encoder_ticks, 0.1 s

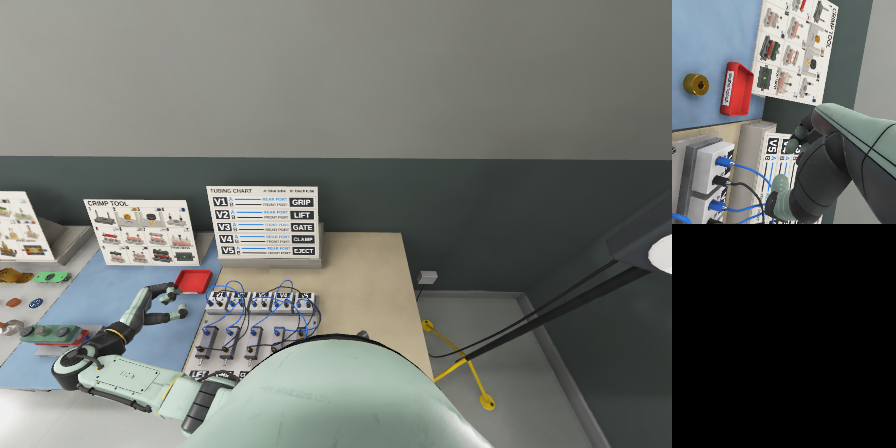R joints -78 31 65 -68 -92 18, 420 494 181, 52 -68 -52, 82 57 7, 20, tips 22 29 129, 22 84 131, 8 52 89, -13 48 80. Torso joints 705. Base. Head 0 49. Camera 109 0 903, 66 0 -75, 0 -100 0
1164,2400,2786,1271,998,2256,20,22,29,129,22,84,131,8,52,89,-13,48,80,705,0,0,2048,2049,2603

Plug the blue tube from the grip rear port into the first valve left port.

1124,2393,2849,1288,979,2231,21,22,29,129,22,84,131,8,52,89,-13,48,80,705,0,0,2048,2050,2603
